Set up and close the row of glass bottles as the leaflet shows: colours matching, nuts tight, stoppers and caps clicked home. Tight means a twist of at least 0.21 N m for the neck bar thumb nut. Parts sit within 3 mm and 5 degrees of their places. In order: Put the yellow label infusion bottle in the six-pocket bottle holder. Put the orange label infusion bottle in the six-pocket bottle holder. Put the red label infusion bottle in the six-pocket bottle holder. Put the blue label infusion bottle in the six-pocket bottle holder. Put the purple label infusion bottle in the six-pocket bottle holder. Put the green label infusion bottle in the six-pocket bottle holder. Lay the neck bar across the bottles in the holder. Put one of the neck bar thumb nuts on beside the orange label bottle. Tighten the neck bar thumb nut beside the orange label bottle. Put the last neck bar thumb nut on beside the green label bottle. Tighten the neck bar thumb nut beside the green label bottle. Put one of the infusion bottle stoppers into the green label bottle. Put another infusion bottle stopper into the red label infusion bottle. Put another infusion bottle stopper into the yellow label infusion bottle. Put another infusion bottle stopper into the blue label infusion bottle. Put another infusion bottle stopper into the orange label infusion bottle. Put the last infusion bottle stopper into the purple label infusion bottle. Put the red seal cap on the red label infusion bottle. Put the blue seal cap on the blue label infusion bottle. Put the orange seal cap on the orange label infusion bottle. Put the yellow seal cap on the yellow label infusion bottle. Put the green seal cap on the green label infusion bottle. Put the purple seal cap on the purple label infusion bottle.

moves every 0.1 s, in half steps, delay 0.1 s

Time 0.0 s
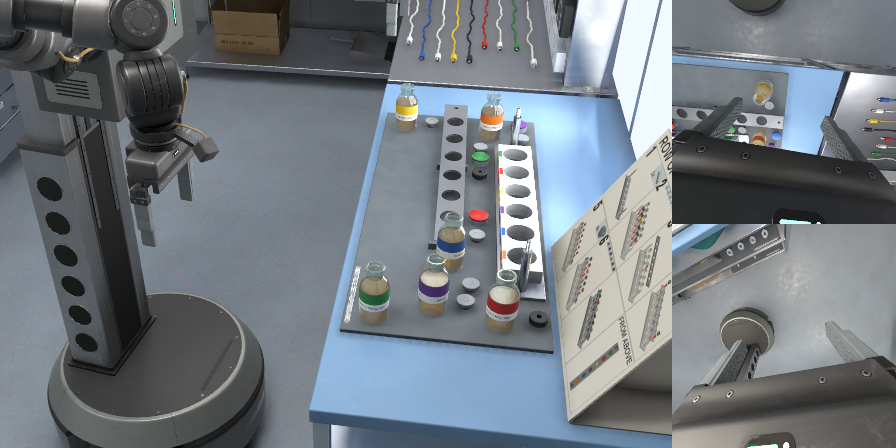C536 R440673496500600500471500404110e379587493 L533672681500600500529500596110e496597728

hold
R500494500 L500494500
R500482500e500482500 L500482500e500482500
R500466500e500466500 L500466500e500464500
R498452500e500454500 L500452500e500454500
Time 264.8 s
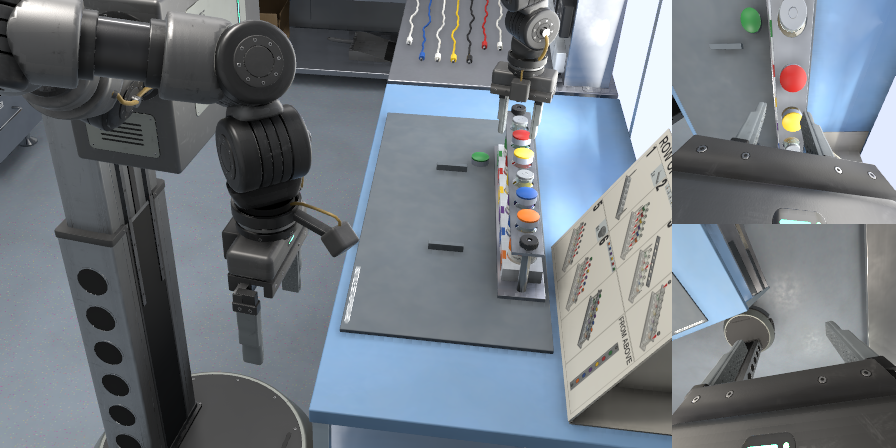C536 R484653418500600500472500404110e423567415 L585691595501600500591499458049e549597639

L487498542500538502500
L489498542500538500500e489502542
L489500544500538500500e489506542
L487502544500538500500
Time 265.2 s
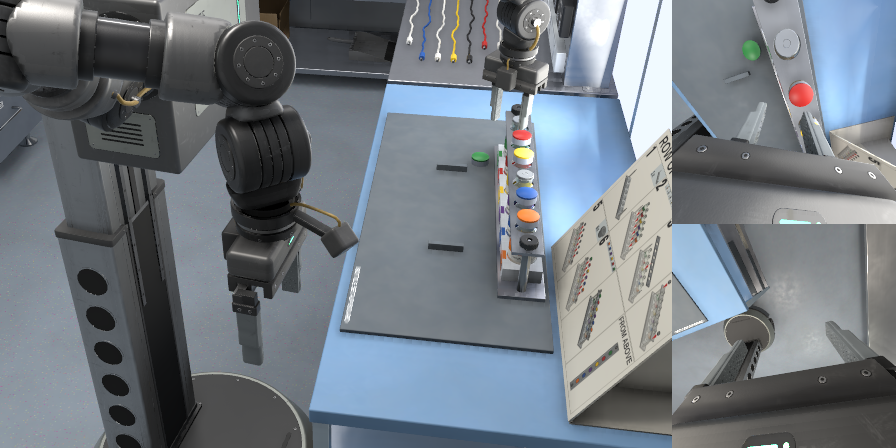C536 R483653418500600500472500404110e423567414 L583691604500600500575500434049e546596647

L487504542500538500500
L486504540500538500500
L489508542502538500500e488512536
L489510542502538500500e486518540
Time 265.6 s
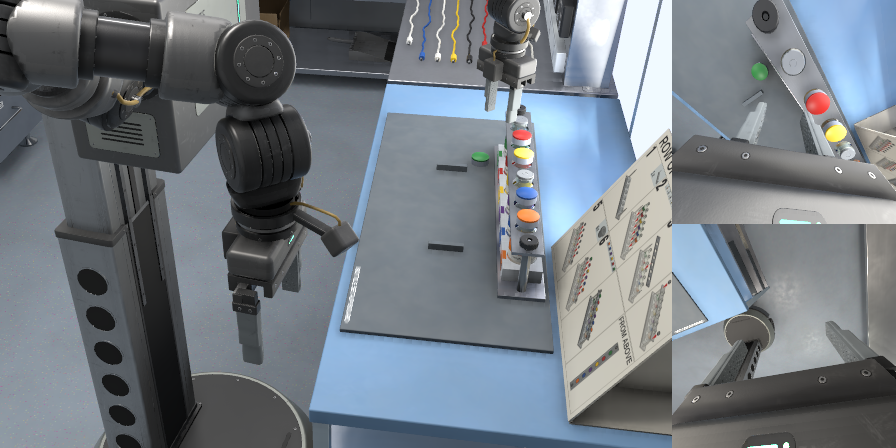C536 R483653418500600500472500404110e423567414 L580691613500600499553500416049e543596655

L487516542500538500500e486514536
L489520544500538500500
L488534538500536500500
L489554531500530500500e493546529
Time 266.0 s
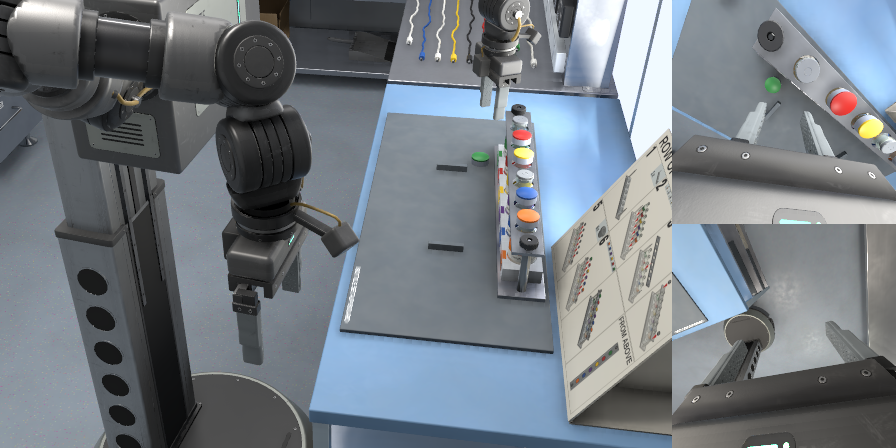C536 R484653418500600500472500404110e423567415 L578694621500600500531500405049e540599663

L493564523500520500500e500552516
L497560512
L500544502
L500526500
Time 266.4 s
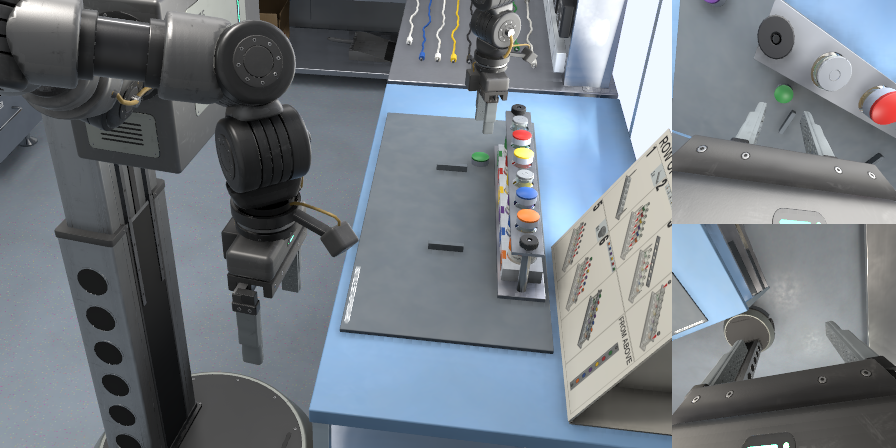C536 R484653418500600500472500404110e423567414 L576707627500600500512500401049e540608666

L500512498
L500506498
hold
hold
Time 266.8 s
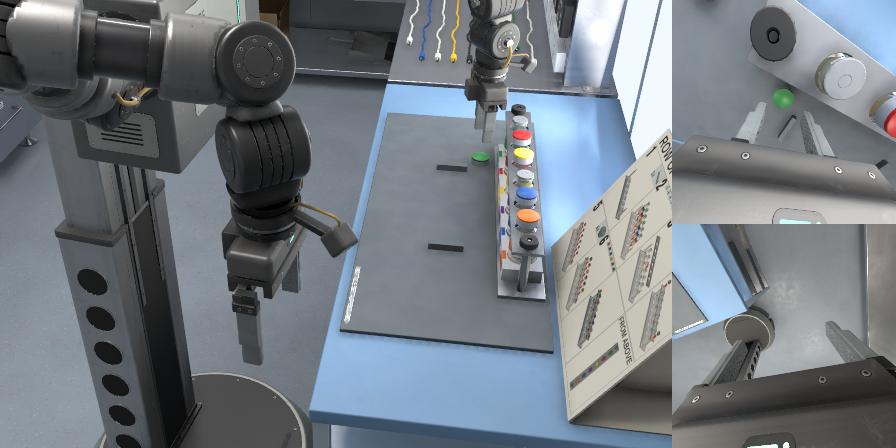C536 R483653418500600500472500404110e423567414 L576711627500600500512500401049e541610666

hold
hold
L498512500
L498528502
L500550502
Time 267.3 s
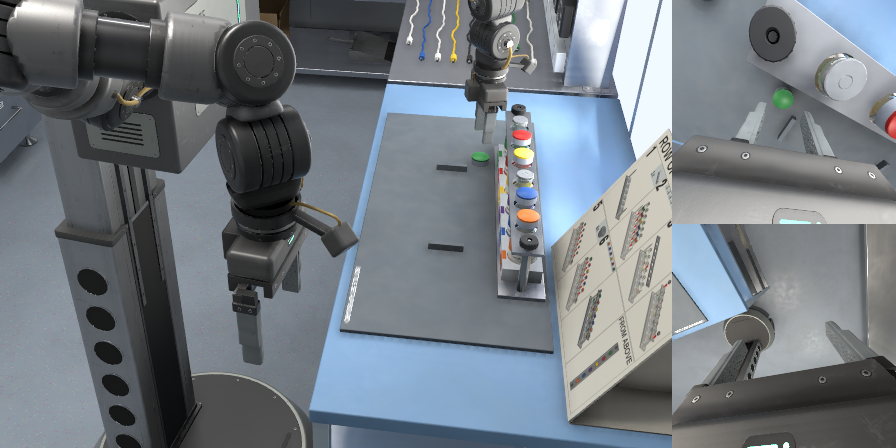C536 R483653418500600500472500404110e423567414 L576712627500600500512500401049e541611666

L502564502
L500556500
L498538500e502532498
L498518500e500522502
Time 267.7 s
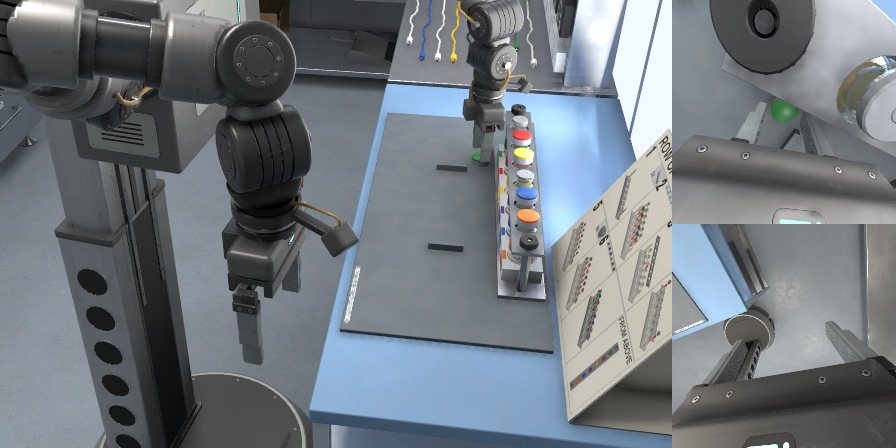C536 R484653418500600500472500404110e423567414 L576723627500600500512500401049e542618663

L498506502e498512504
hold
hold
L500500500500500500478
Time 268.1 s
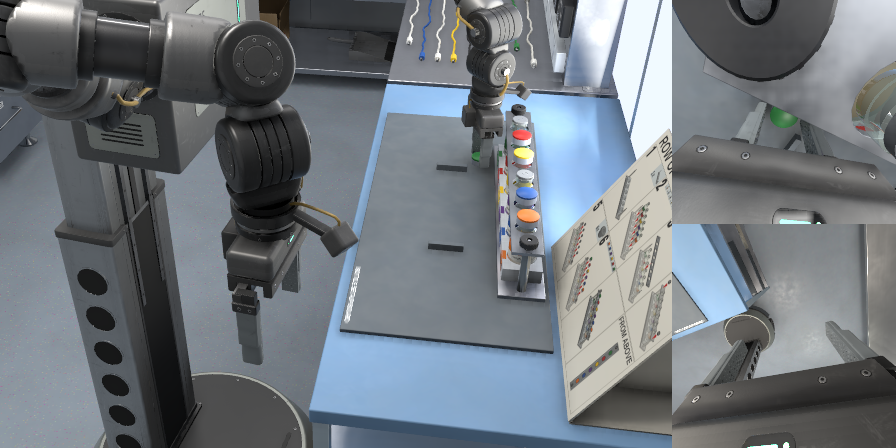C536 R483653418500600500472500404110e423567415 L576726627500600500512500401049e542621664

hold
hold
hold
L500496500
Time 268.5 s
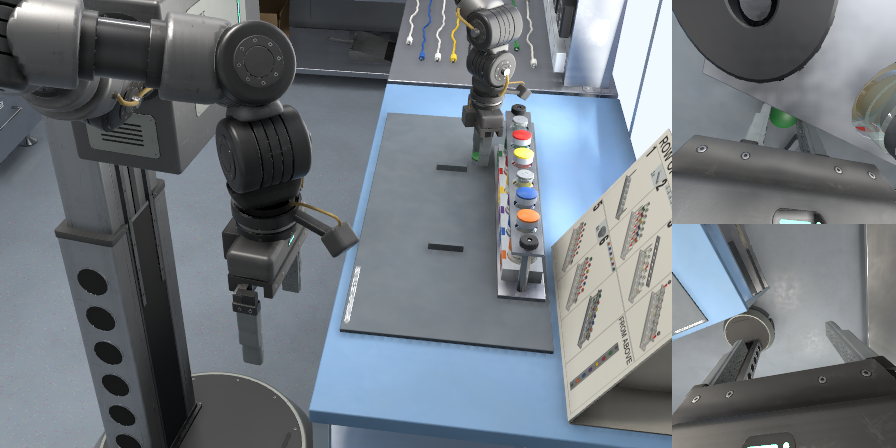C536 R484653418500600500472500404110e423567415 L576726627500600500512500401036e542621664

L500486500
L500470500
L500444500
L500418500
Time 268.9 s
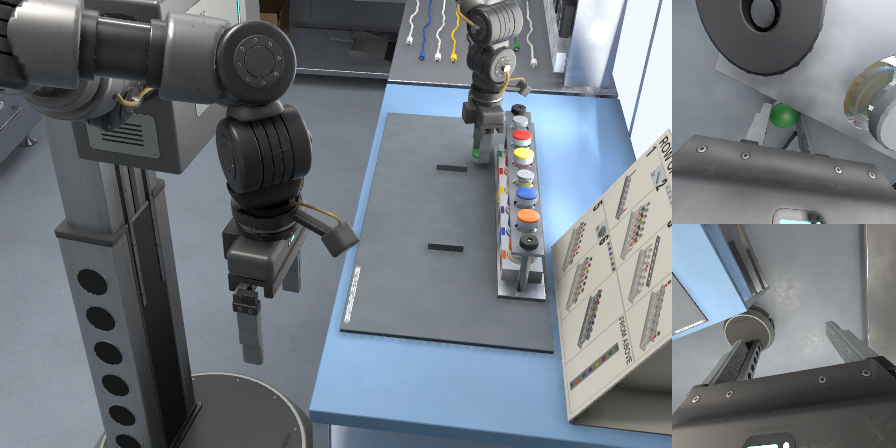C536 R484653418500600500472500404110e423567415 L576723627500600500512500401035e541619665

L500400498
L500394500
L500412500500496502500
L506432497500488502500e496460498
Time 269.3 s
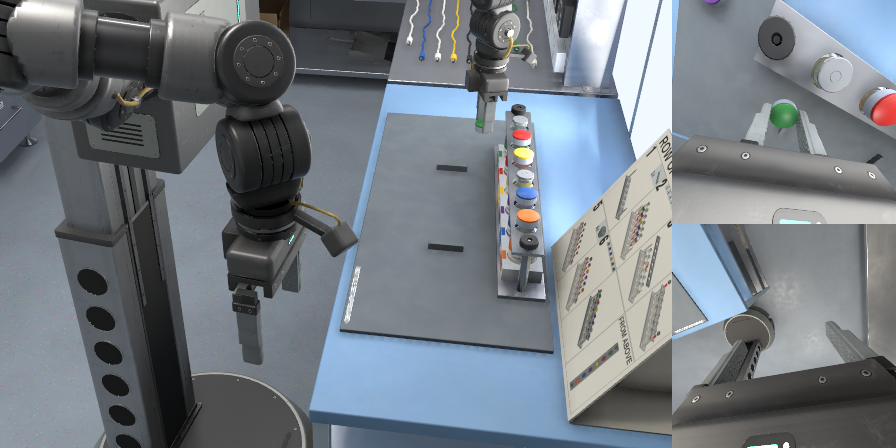C536 R483653418500600500472500404110e423567415 L576703627501600500512500401035e539609668

L509460495500478502500e501474492
L515478494500470500500
L517486494500464500500
L517488494500462500500
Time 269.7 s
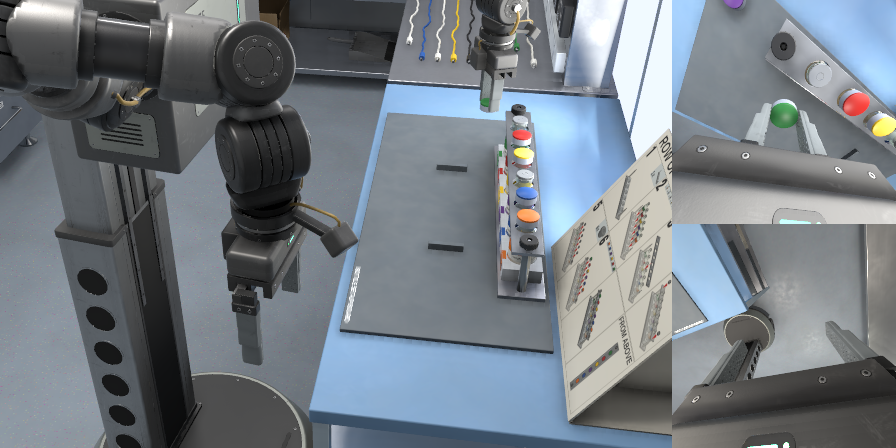C536 R483653418500600500472500404110e423567415 L578693626500600500527500404035e538603668

L517490492500460500500e508492483
L517492492500460500500e508484481
L517492492500462500500e508486481
L517494494500462500500
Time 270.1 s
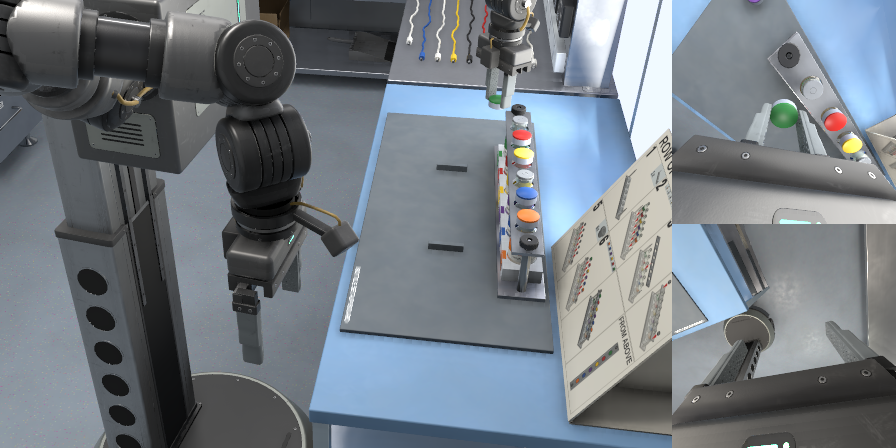C536 R483652418500600500472500404110e423567415 L582691625500600499553500415035e540601664

L517494494500462500500
L517494494500460500500
L517496494502460500500
L517498494502460500500
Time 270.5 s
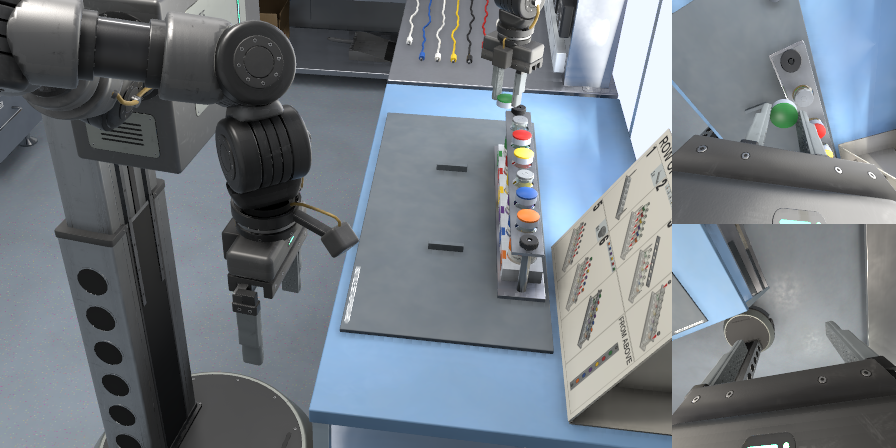C536 R483653418500600500472500404110e423567414 L586689623500600500575500434035e542601661

L517498492500462500500
L517498492500462500500e506494483
L515500494500464500500e506488481
L516500496500466498500e504490485
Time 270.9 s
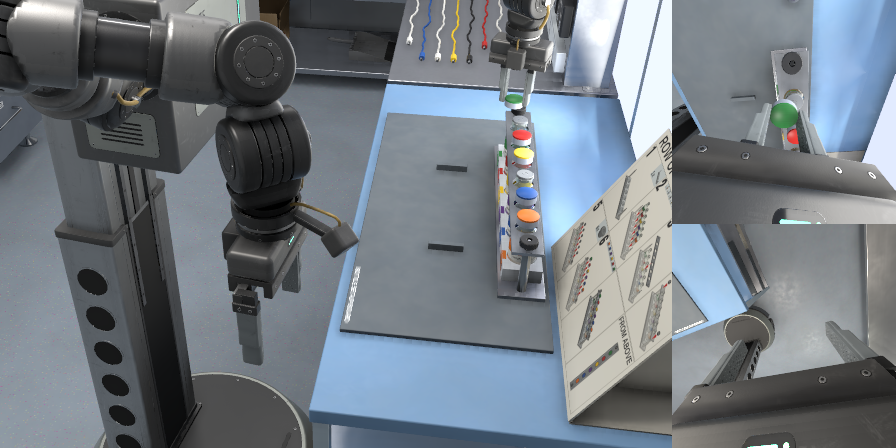C536 R484653418500600500472500404110e423567414 L589689622500600500591500459035e544602657

L514502496500472498500e505502489
L510504497500478500500
L508510497500482500500
L506516497500486500500
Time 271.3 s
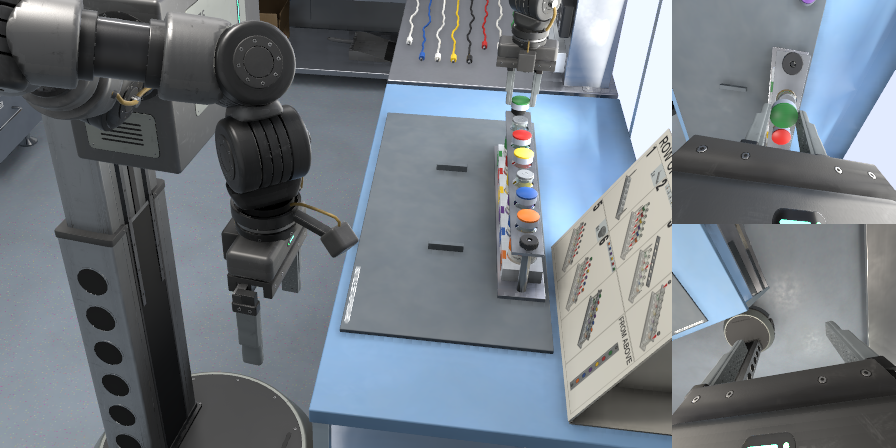C536 R483653418500600500472500404110e423567414 L592689621500600500597500477035e545601654

L504518498500492500500
L502512500
L500508500
hold
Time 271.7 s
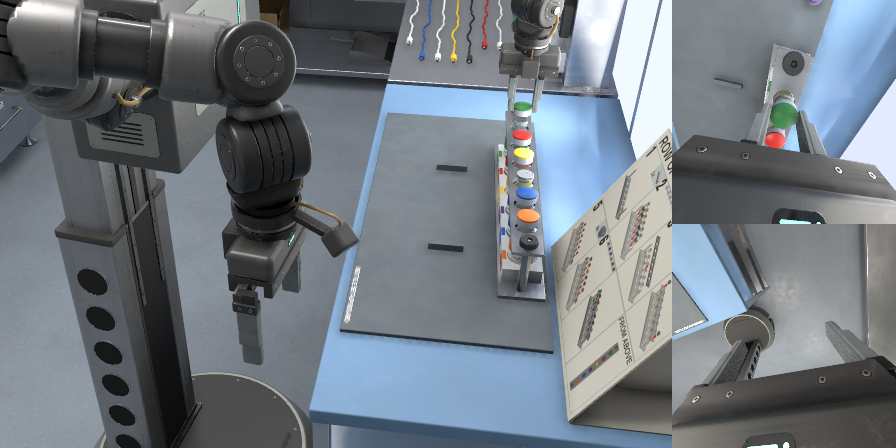C536 R484653418500600500472500404110e423567414 L593693621500600500599500486035e546604653

L498502500
hold
hold
hold
L500508502
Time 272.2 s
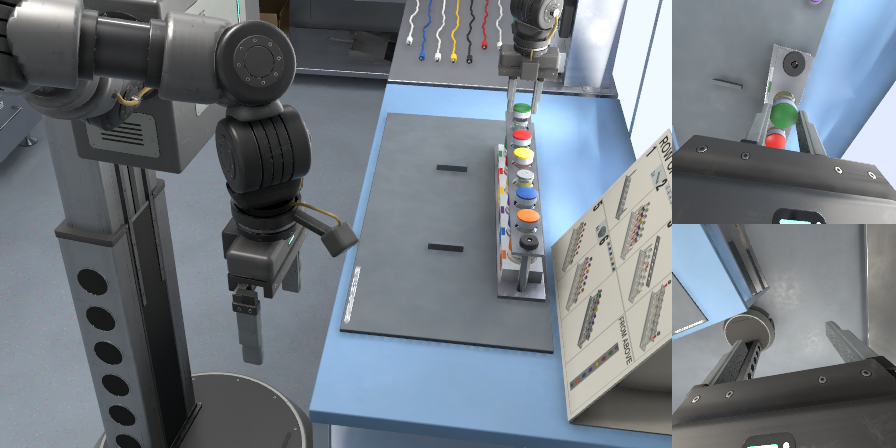C536 R483653418500600500472500404110e423567414 L593693621500600500599500486035e545604653

L500514504
L500516504
L500514502
L498512500
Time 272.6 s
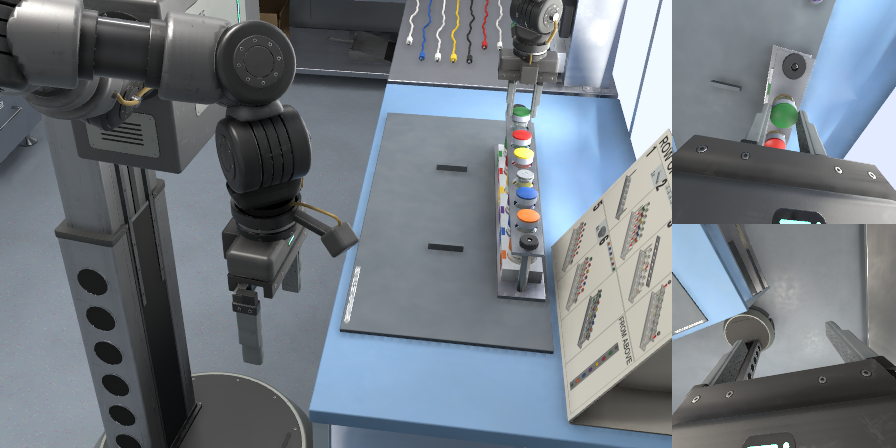C536 R483653418500600500472500404110e423567414 L593696621500600500599500486035e546606654

L498512500
L500512500
L500514500
L500514500
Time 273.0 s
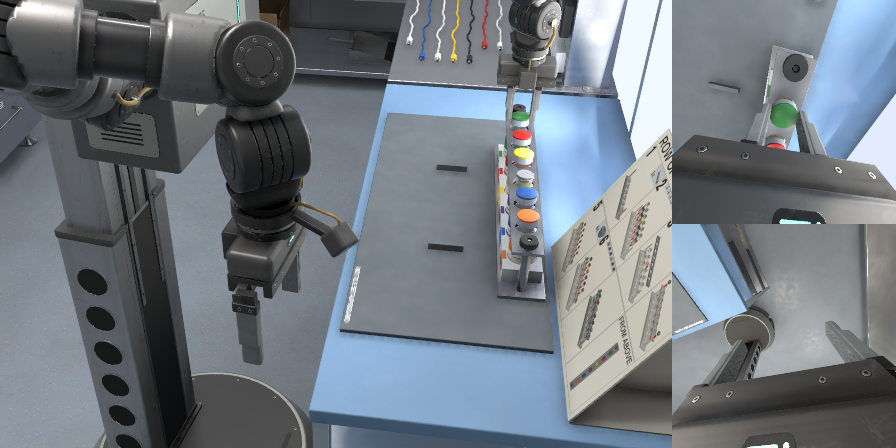C536 R483653418500600500472500404110e423567414 L593699621500600500599500486035e546607653

L500512500
hold
hold
hold
L500504502
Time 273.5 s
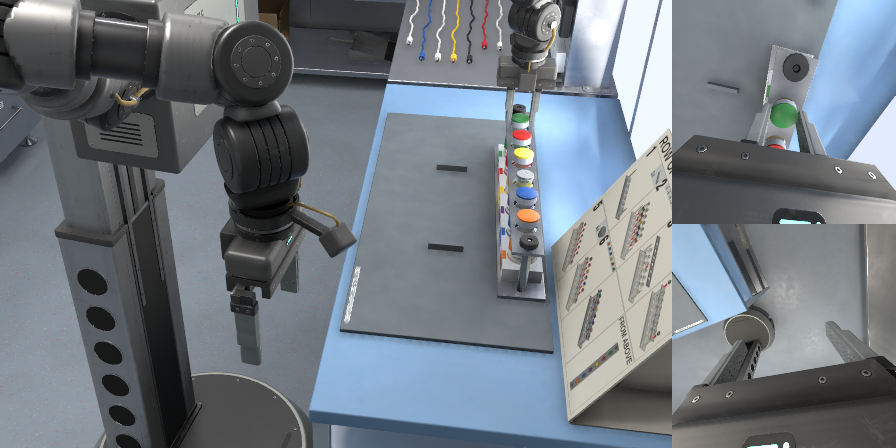C536 R483653418500600500472500404110e423567414 L593699621500600500599500486035e546608653

L500496500
L500492500
L500490500
hold
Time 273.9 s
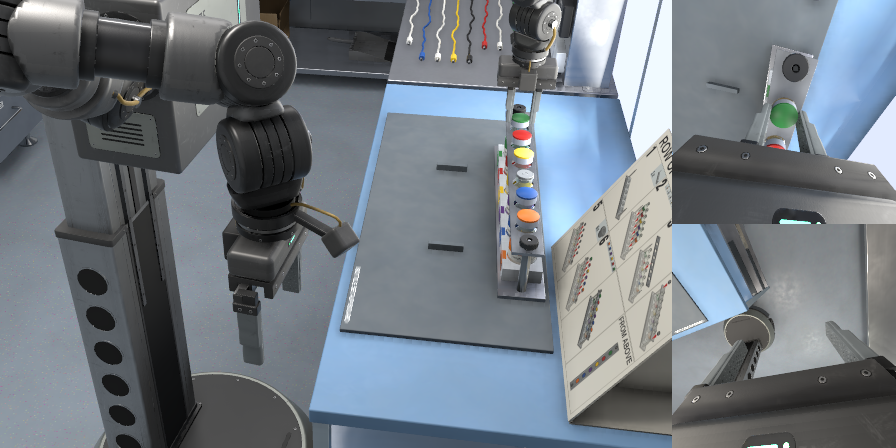C536 R484653418500600500472500404110e423567414 L593699621500600500599500486035e546608653

hold
hold
hold
L500502502
L500506502
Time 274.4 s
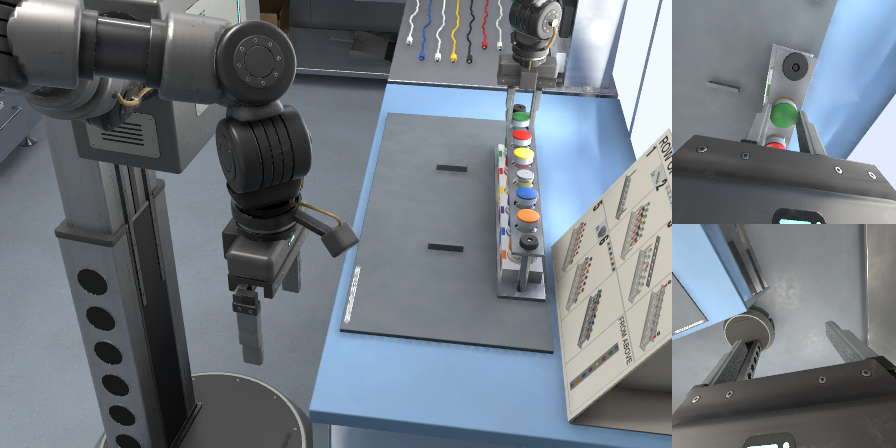C536 R484653418500600500472500404110e423567415 L593699621500600500599500486035e546607654

L498506500
hold
hold
hold
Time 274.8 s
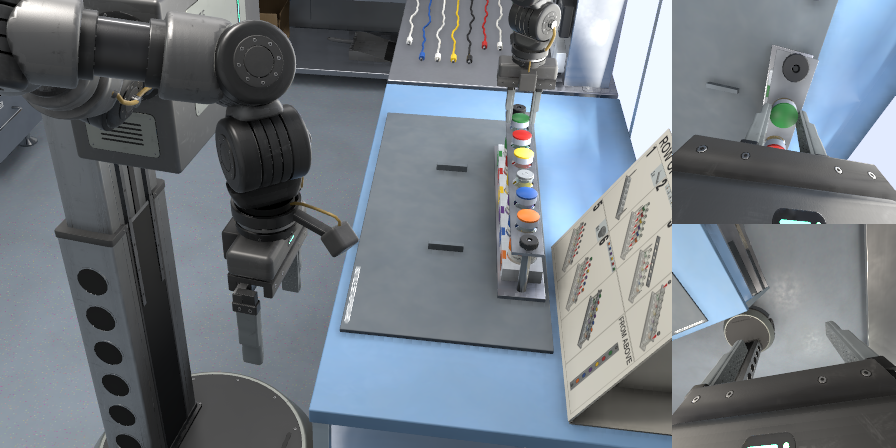C536 R483653418500600500472500404110e423567414 L593699621500600500599500486035e546608653

L500500500500500500514
hold
hold
hold
hold
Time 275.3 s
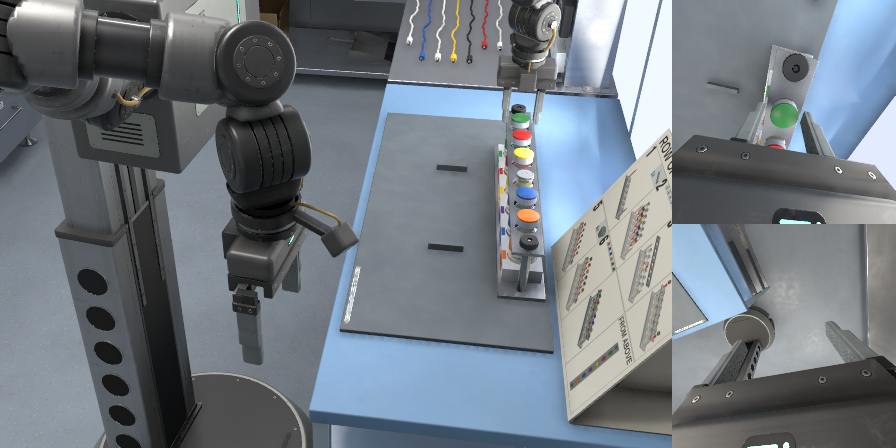C536 R483653418500600500472500404110e423567414 L593699621500600500599500486049e546608653

hold
L500494500
L500482500
L501468512
L506458532
L513468561
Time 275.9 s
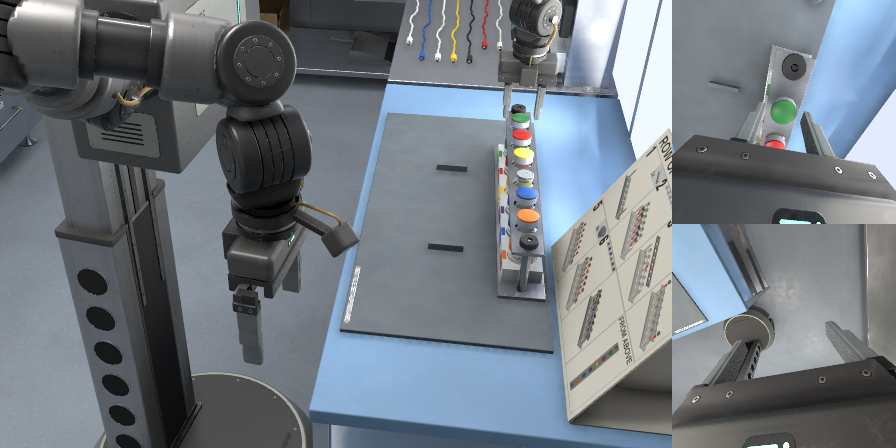C536 R484653418500600500472500404110e423567414 L593696622501600500599499486049e545606654

L520488588e487492528
L524510604e489502525
L526524606
L526538602
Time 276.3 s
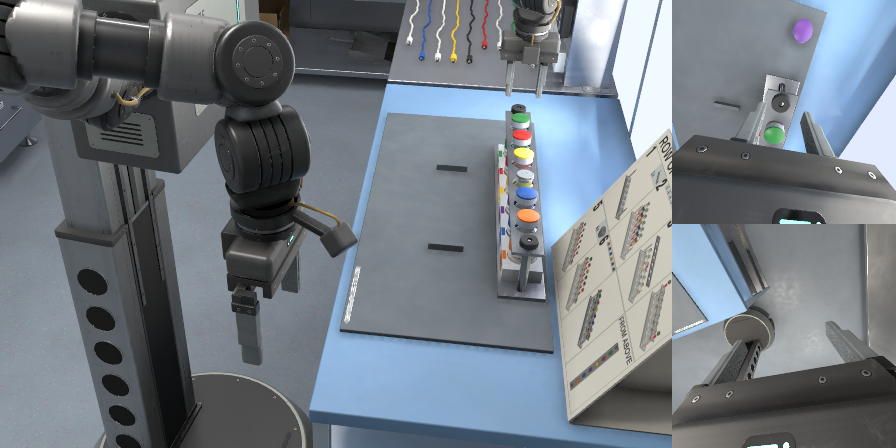C536 R483653418500600500472500404110e423567414 L597693638500600500599500486049e543604660

L523550596
L519566582
L515582561
L508582535e508574481
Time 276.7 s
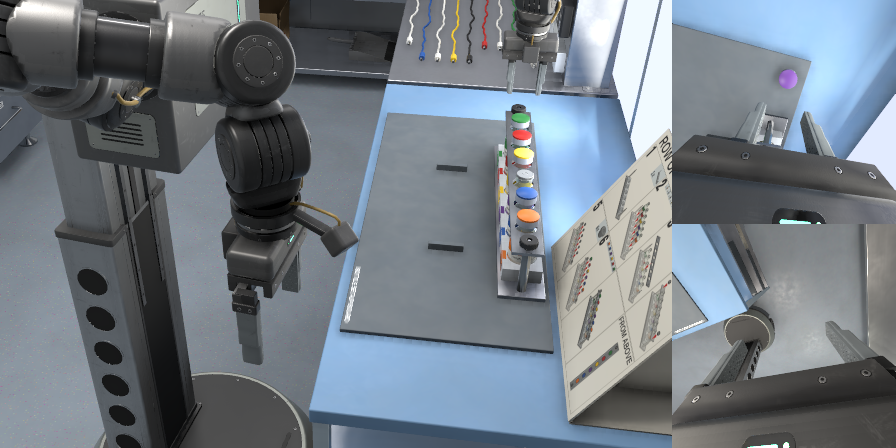C536 R483653418500600500472500404110e423567414 L602703659500600500599500486049e543612660

L503568512e506566483
L500548502e505542487
L500526498
L500512498
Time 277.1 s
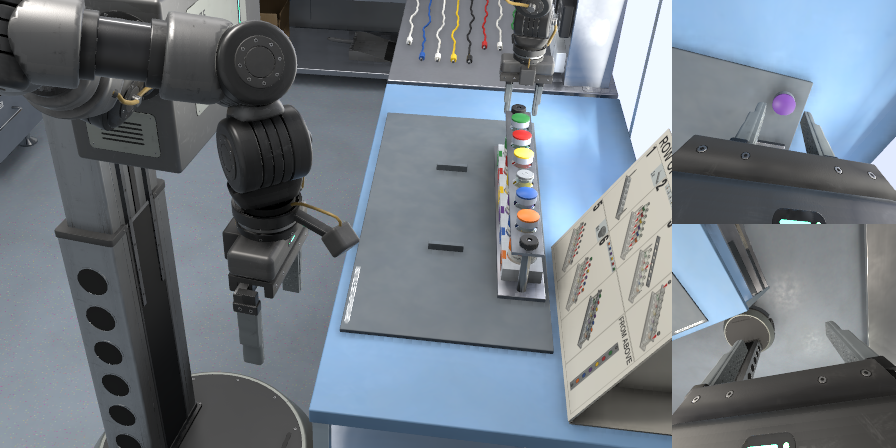C536 R484653418500600500472500404110e423567414 L603718663500600500599500486049e545625656

hold
L500504500
hold
hold
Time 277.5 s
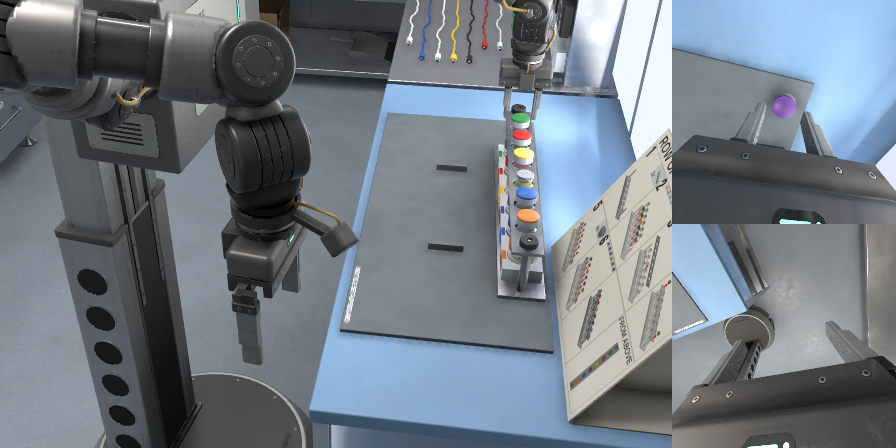C536 R483653418500600500472500404110e423567414 L603719663500600500599500486049e545627656

hold
L500510500
L500522500
L500528500
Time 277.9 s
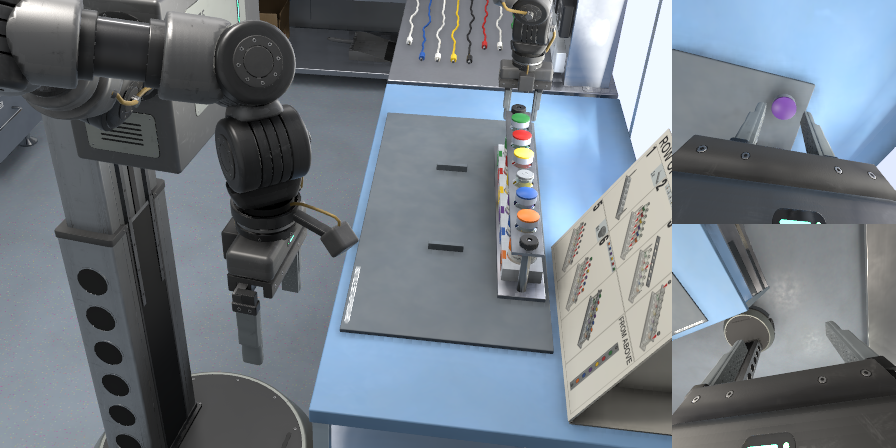C536 R483653418500600500472500404110e423567414 L603721663500600500599500486049e545627656

L500528500
L500516502
hold
hold
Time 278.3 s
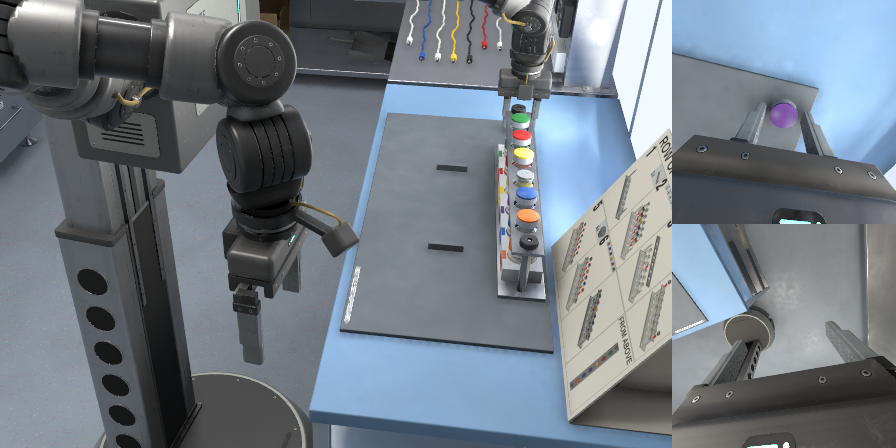C536 R484653418500600500472500404110e423567414 L603726663500600500599500486049e545631653

hold
L500500500500500500477
hold
hold
